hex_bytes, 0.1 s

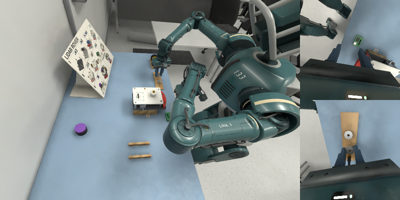R 133 624 768, -1 100 0, -94 0 -35, 25. L 229 555 471, 0 100 0, -96 0 -29, 54. Base. Camera 675, 9 75 65, 99 -12 0

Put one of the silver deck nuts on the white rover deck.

8738EA7657F07F0655FFF80080080080080080082B800800800
